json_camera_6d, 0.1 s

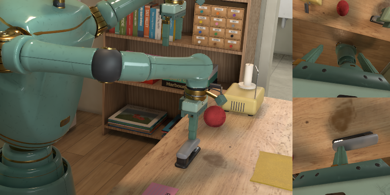R 139 113 1471, -4 94 33, -39 29 -87, 0. L 86 -196 1629, -4 94 34, -39 30 -87, 110. Camera 658, 4 -94 -34
{"right": {"position": [0.139, 0.113, 1.471], "rotation": [0.918, 0.167, -0.360, -0.395, 0.285, -0.873], "gripper": 0.000}, "left": {"position": [0.086, -0.196, 1.629], "rotation": [0.918, 0.171, -0.358, -0.395, 0.298, -0.869], "gripper": 0.110}}

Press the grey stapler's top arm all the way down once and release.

{"right": {"position": [0.139, 0.121, 1.475], "rotation": [0.917, 0.171, -0.360, -0.395, 0.285, -0.873], "gripper": 0.000}, "left": {"position": [0.087, -0.196, 1.628], "rotation": [0.918, 0.171, -0.358, -0.395, 0.298, -0.869], "gripper": 0.110}}
